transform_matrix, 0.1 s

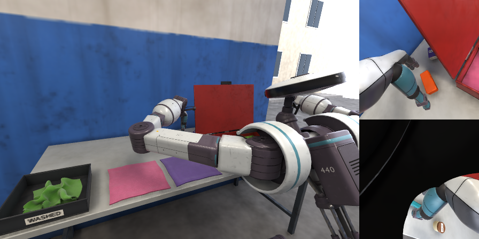R 604 -664 920, 0 -21 -98, 6 98 -21, 61, tips 21 17 153, 30 99 155, 6 99 155. L 850 136 933, -1 0 -100, -87 49 1, 119, tips 21 12 152, 30 -127 155, 6 -128 154. Base. Camera -252 676 1361, 87 -40 -28, -41 -91 2
right matrix: -0.998 0.059 -0.002 0.604 0.058 0.976 -0.208 -0.664 -0.010 -0.208 -0.978 0.920; gripper: 0.061; thumb: 0.021 0.017 0.153; index: 0.030 0.099 0.155; middle: 0.006 0.099 0.155
left matrix: -0.492 -0.871 -0.013 0.850 -0.871 0.492 0.003 0.136 0.004 0.013 -1.000 0.933; gripper: 0.119; thumb: 0.021 0.012 0.152; index: 0.030 -0.127 0.155; middle: 0.006 -0.128 0.154
base: 0.000 0.000 0.000

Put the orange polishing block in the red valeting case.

right matrix: -0.998 0.059 -0.002 0.603 0.058 0.976 -0.208 -0.664 -0.011 -0.207 -0.978 0.920
left matrix: -0.493 -0.870 0.000 0.866 -0.870 0.493 0.004 0.117 -0.003 0.002 -1.000 0.907; index: 0.030 -0.128 0.154; middle: 0.006 -0.129 0.154
